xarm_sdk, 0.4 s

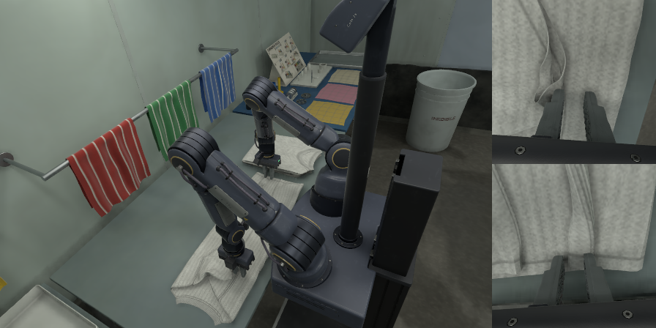R 407 -312 844, 1 0 -100, 100 0 1, 20. L 275 190 853, -1 0 -100, -100 0 1, 20. Base. Camera -115 640 1772, 44 -65 -61, -87 -48 -11
right.set_servo_cartesian([406.8, -312.2, 843.7, 179.7, -0.2, 90.2])
right.set_gripper_position(156)
left.set_servo_cartesian([275.2, 189.7, 853.1, 179.5, 0.0, -90.0])
left.set_gripper_position(157)
base.move(0.0, 0.0, 0.0)

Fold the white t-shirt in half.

right.set_servo_cartesian([378.9, -311.4, 845.5, 180.2, -0.3, 90.1])
left.set_servo_cartesian([247.2, 189.0, 853.8, 176.2, 0.0, -89.9])
base.move(0.1, 0.0, 0.0)
